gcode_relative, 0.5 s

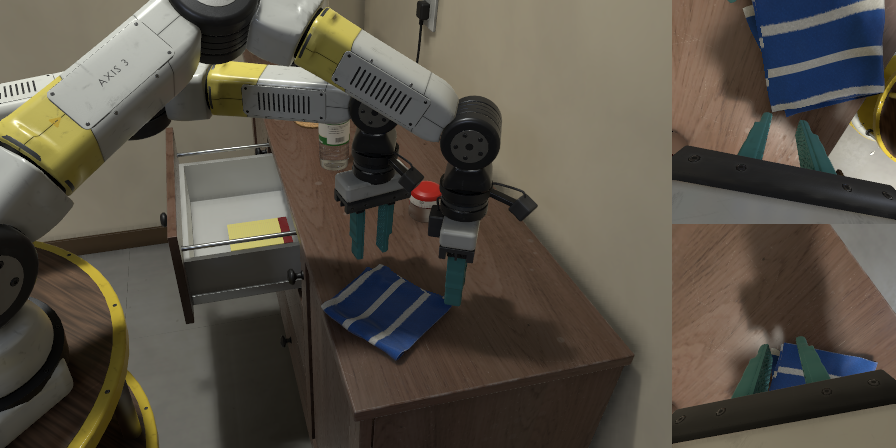R 572 -506 272, 1 -4 -100, -97 -26 0, 34. L 594 -347 271, 0 1 -100, -83 56 0, 34. Camera -87 -698 884, 68 42 -60, 52 -85 0

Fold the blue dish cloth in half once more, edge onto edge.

T1 G91 G1 X-7.4 Y16.6 Z1.6 A5.6 B-0.2 C-5.7 S13.3
T2 G91 G1 X-2.7 Y2.0 Z-1.2 A0.1 B0.1 C0.0 S13.2
